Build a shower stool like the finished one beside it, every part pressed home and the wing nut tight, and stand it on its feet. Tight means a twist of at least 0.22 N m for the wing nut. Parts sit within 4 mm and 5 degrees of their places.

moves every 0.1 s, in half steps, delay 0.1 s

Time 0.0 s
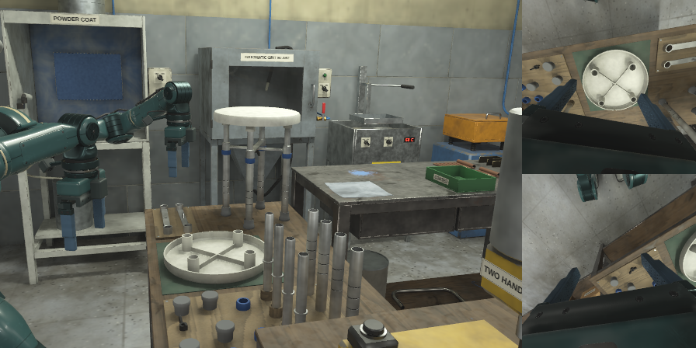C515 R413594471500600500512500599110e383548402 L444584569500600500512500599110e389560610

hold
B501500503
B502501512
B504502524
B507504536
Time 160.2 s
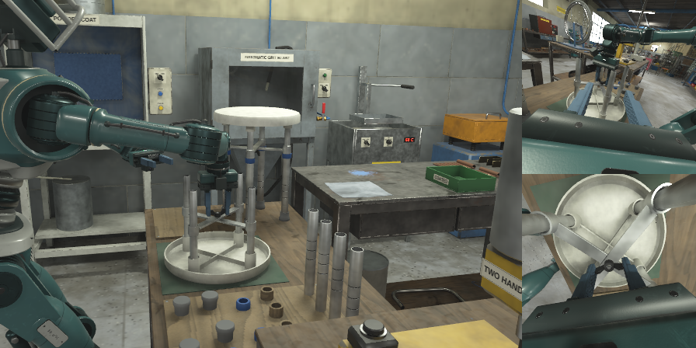C515 R470618579500600500595500531045e467551505 L421592627568500427427501432056e318554662

R500500500500500500490
R500500500500500500490
R500500500500500500490
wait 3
R500502500
R500502500500504500500
R498502501500522500500
R498502501500546500500
R498502501500574500500
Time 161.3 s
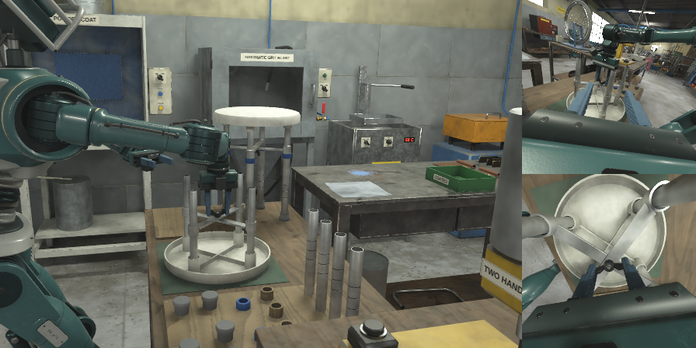C515 R470618579500600499597500525044e467551505 L421591627568500427427501432056e318554662

R500502500499594498500
R500502500499604498500
R500502500499606498500
R500502500499606498500e500502500
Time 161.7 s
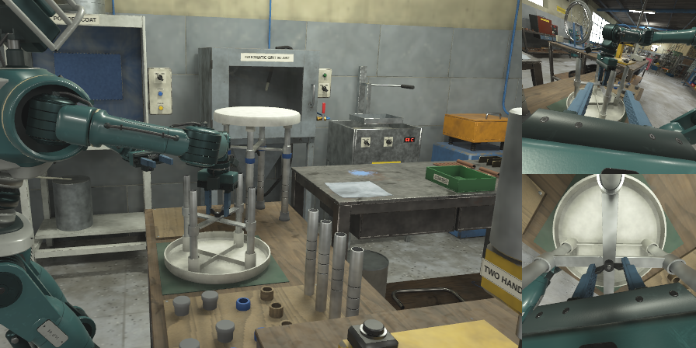C515 R470618579499600500593501462044e466553505 L421592627568500427427501432056e318554662

R500502500499606498500
R500502500499606498500
R499502498499604498500
R501502497497606499500
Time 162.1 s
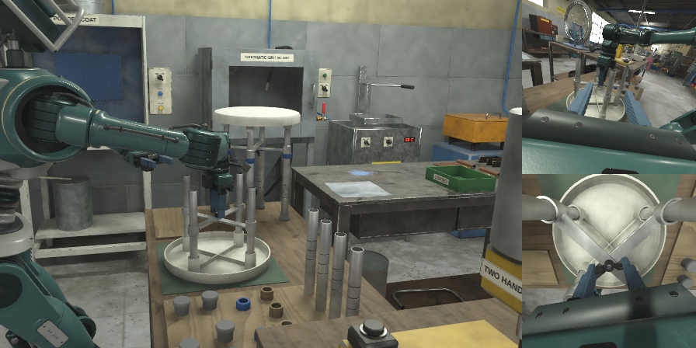C515 R470619579499600500539501408044e466554504 L421592626568500427427501432056e318554662

R502502499497606499500
R500502500497606499500
R500502500497608499500
R499502498497606499500
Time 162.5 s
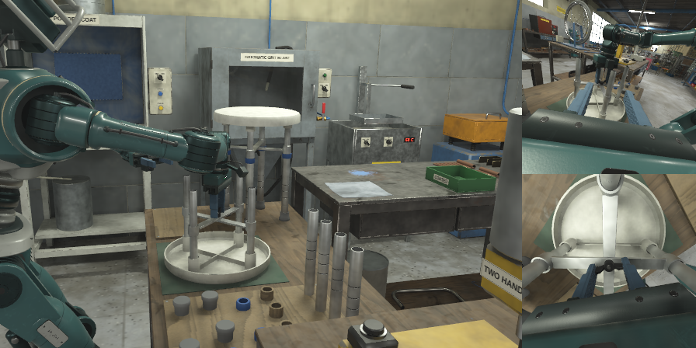C515 R469619579499600500462500407044e466556504 L420591627568500427427501432056e318554662

R499502498499602498500
R499502498500584500500
R500500500498562501500
R500500500498534501500
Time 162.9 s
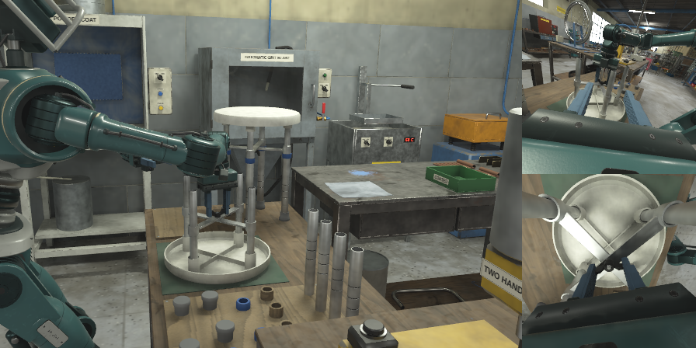C515 R469619579500600500411500455044e465558504 L421592627568500427427501432056e318554662

hold
hold
R500500500498500501514
R500500500500500500510
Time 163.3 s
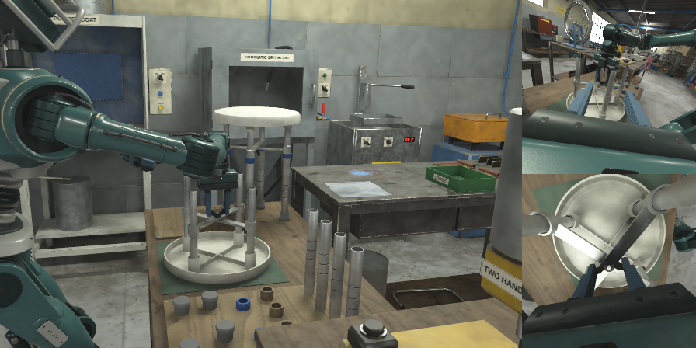C515 R469619579500600500405500469044e465558504 L421592627568500427427501432056e318554662

hold
hold
hold
hold
R500500500500478500500
